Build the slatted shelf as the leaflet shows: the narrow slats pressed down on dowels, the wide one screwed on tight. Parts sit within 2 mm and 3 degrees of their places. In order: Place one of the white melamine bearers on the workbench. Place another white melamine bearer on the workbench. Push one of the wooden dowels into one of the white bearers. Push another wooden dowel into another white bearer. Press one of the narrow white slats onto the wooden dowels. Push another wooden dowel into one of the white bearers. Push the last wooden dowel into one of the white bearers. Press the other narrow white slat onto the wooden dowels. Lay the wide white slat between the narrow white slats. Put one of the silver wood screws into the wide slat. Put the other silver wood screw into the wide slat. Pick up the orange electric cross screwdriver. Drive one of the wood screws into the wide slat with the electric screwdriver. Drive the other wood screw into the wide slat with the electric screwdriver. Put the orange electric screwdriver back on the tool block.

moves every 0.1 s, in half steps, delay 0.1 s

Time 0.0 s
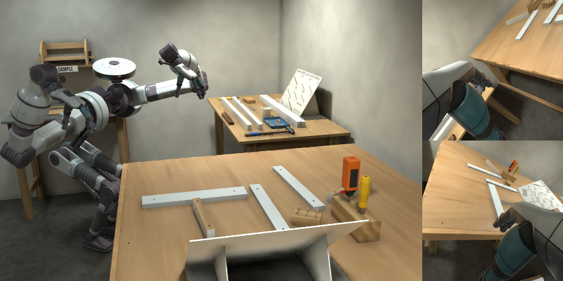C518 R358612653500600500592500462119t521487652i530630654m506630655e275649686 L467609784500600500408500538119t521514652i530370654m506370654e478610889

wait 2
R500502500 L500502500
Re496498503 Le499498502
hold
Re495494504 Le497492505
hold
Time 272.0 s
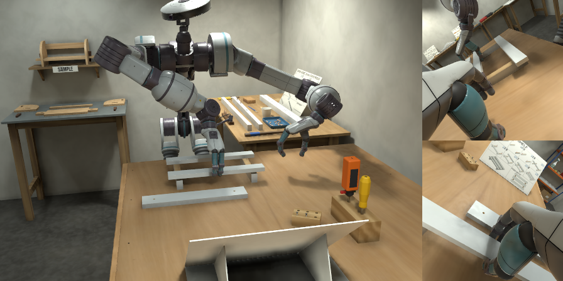C518 R500657637497600500513500401042t521526653i530588654m506589654e404539646 L583650662485599498598515515069t521486653i529398655m506397655e625607773

Rt501513498i500492499m500495499
Rt502514498i499491499
hold
Rt502511498i500493498
R500500500t501507499i500495499m500496499 L497500501t500496500i500501500m500502500
Rt501505499i500497499m500497499 L483496507499500497500t500493500i500505500m500506500
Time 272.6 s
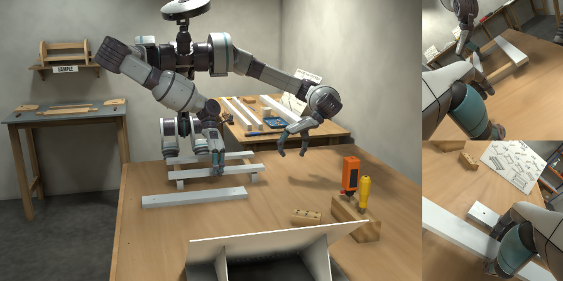C518 R501657637497600500513500401040t521527653i530587655m506589654e404539646 L583650662485599498598515515069t521486653i529398655m506397655e625607773

Rt501505499 L467490514500500496500t500490500i500508500m500509500
Rm500498499 L457484522501500494500t500489500i500511500m500511500
Rt502508499i500496499m500497499 L451484528502500492500t500490500i500511500m500511500
Rt502510499i500494499m500496499 L442482533500500491500t500491500i500511500m500511500
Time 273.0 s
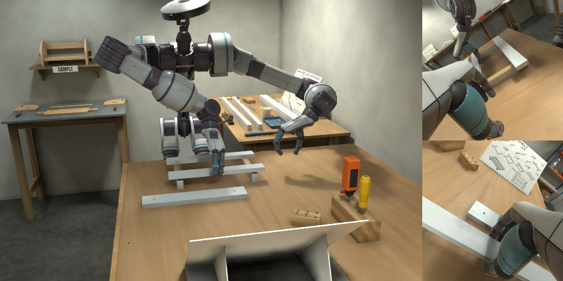C518 R501657637497600500513500401041t521526653i530588654m506589654e404539646 L577648664489599498598512516051t521477653i529405655m506406655e626606774

Rt502512498i500493499 L437480534501500489500t500491500i500511500m500511500
L426480538503500490500t500491500i500511500m500511500
Rt501510498 L417484542503500490500t500490500i500511500
Rt501509499i500494499 L412492542501500494500t500490500i500506500m500506500
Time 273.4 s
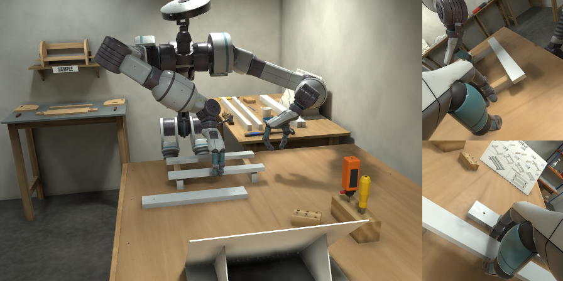C518 R501657637497600500513500401041t521527653i530588654m506589654e404539646 L564644672497600499599503516025t522466653i529420655m506420655e627602777

Rt501508499i500495499 L413500540t500497500i500505500m500505500
Rt501507499 L417506542500500500500t500497500
Ri500496499m500497499 L421508542t500496499i500505499m500503499
Rt501506499 L426508538t500498500i500501500m500500499
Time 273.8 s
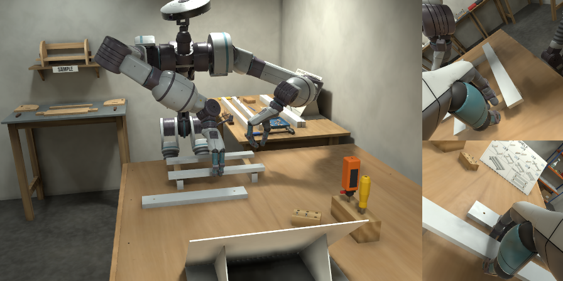C518 R501657637497600500513500401041t521527653i530588654m506589654e404539646 L547644680501600500599499516011t522458653i529427655m506427655e627603777

L434512531
Rt501507499 L455522521m500499500
Rt501508499i500495499 L476534512
Rt501509498m500496499 L490538506
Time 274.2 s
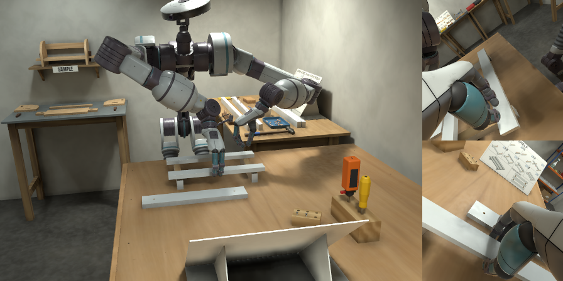C518 R501657637497600500513500401041t521527653i530588654m506589654e404539646 L533647687501600500599499516008t522456653i529428655m506428654e625608777

L495534502
L497524501
Rt502510499i500494499 L501518503
Rt502512499i500493499m500495499 L504510502
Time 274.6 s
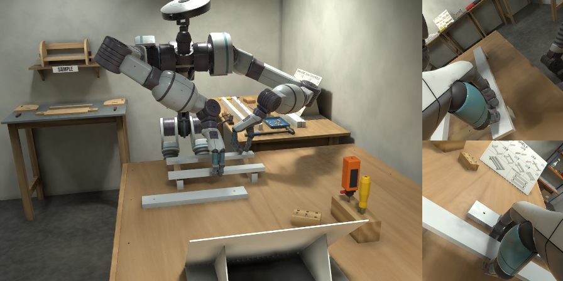C518 R501657637497600500513500401041t521527653i530588654m506589654e404539646 L532653688500600500599500516008t522457653i529429655m506427654e624611778

Rt502512498
Rt501510498
Rt501508499i499494499m500496499 L502510501i501499499
Rt501505499i500496499m500497499
R502500501
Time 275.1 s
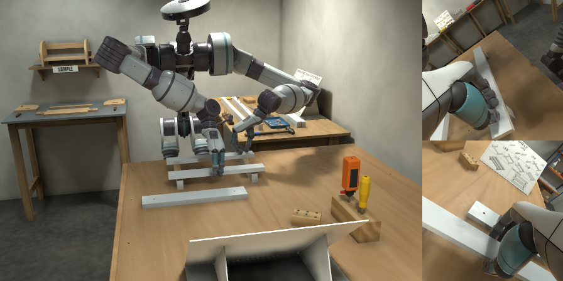C518 R501657637497600500513500401041t521527653i530588654m506589654e404539646 L532654688500600500599500516008t521456653i529428655m506427654e624611778

R504500502t501505499
Rt501506499
Rt501509499i500494499m500496499
Rt502510499
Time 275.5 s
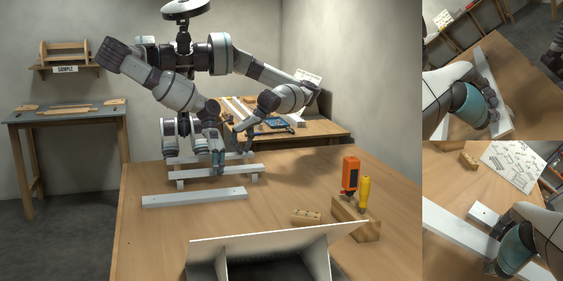C518 R501657637497600500513500401041t521527653i530588654m505589655e404539646 L532654688501600500599499516008t521456653i530427654m506427654e624611778

Ri499493499m500495499
Rt502509499 Lt500501500
Rt501507499i500494499m501496499
R503500504t501506499i500496499 Lt500502500
Rt501504499m500497499 Lt500501500i500498500
Ri500497499m500497499 Lt500496500i499501500m500501500
Lt501491498i499504499m500503499
Rt501507499i500495499m500496499 Lt502486496i499508498m501505498
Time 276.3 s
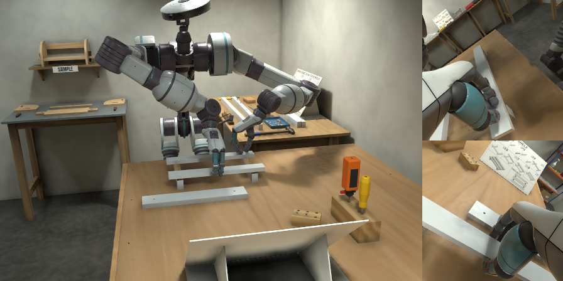C518 R501657637497600500513500401042t521527653i530589654m506589655e405539646 L532654688501600500599499516007t521455653i530427654m506428654e624611778

Rm500497499 Lt500502500i500499501m500499500
Rt500502500i500498500m500499500 Lt499508502
Rt500499500i500501500m500501500
Lt499508502i501494502m500499501
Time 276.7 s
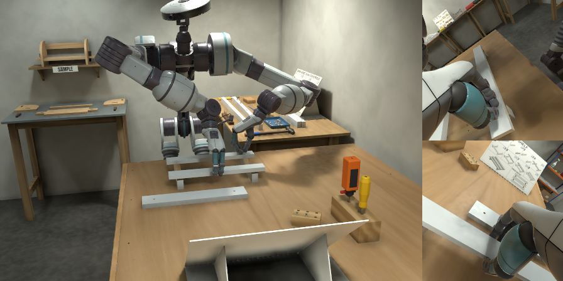C518 R501657637497600500513500401042t521527653i530589654m505589655e405539646 L532654688500600500599500516000t522451651i529432653m506429654e623611778

Rt500499500i500501500m500501500 Lt500508502i501494502
Rt500498500i500501500m500501500 Lt500508502i501494502
Rt500496500i500503500m500503500 Lt500507502
R501500498t500493500i500508500m500507500 Lt500507502i500494502
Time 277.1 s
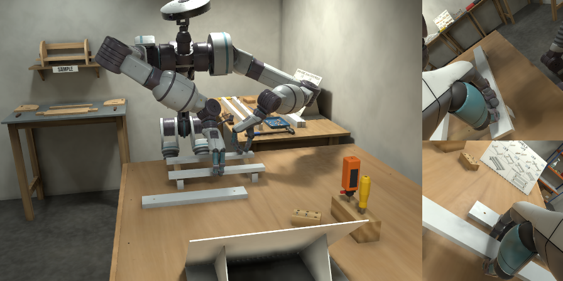C518 R501657638497600500513500401046t521525653i530591654m505592655e405539646 L532654688500600500599500516006t522455653i530429654m506428655e623611778

Rt500493500
Ri500504500
Ri500501500
hold
